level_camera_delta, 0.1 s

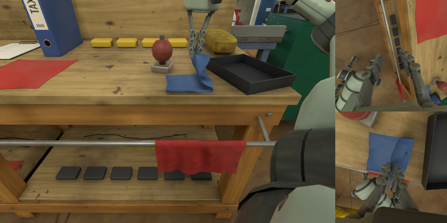R 83 145 519, -4 100 0, 100 4 2, 4. L -484 60 253, 0 94 34, 1 -34 94, 44. Camera 1107, 0 58 82, 100 0 0

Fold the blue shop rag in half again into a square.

R486511499501501482502 L500500500500500500500
